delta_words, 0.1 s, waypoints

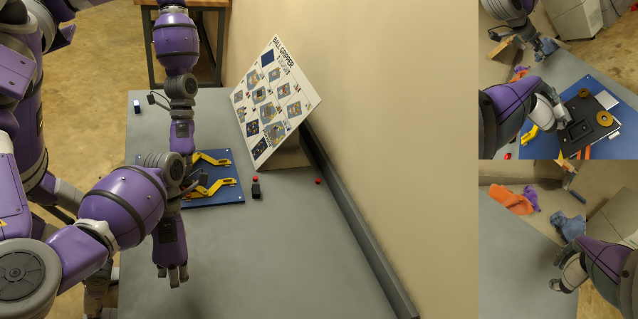R -68 646 316, 0 100 0, 22 0 -98, 28, tips 15 25 124, 24 68 125, 6 69 125, -10 40 66. L -107 663 626, 0 100 -1, -17 1 99, 22, tips 15 -27 124, 24 -65 125, 5 -64 125, -10 -43 56. Base. Camera 1575, 7 70 71, 100 -10 0

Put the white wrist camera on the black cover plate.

R right 1 ccw 1 close 1t500500500i500499500m500500500r500500500 L left 2 tipaway 0 close 15t503475491i498512496m500512495r500500500 B500500500
